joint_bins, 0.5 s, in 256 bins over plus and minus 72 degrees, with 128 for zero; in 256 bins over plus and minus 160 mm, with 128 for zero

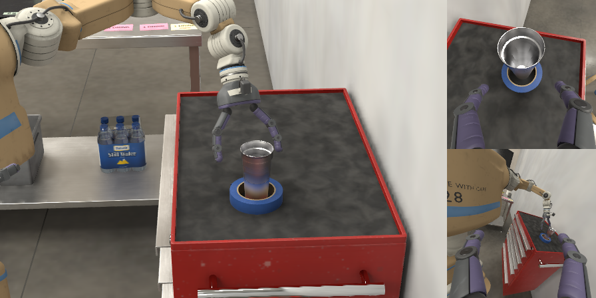R joints 76 37 -57 91 -60 56 123, 336 -57 283, -44 88 -16, 81 47 35, 126, tips 0 -74 146, 0 74 147. L joints 63 98 -65 97 -55 19 157, 370 540 92, 50 -28 -82, -49 -87 0, 117, tips 0 67 146, 0 -67 147. Torso joints 582. Camera 1274 -491 880, -60 63 -50, 73 68 -1

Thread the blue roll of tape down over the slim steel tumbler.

128 128 128 127 128 128 128 255 128 128 128 128 128 128 138 135 145 124 99 137 119 237 128 128 128 128 128 128 127
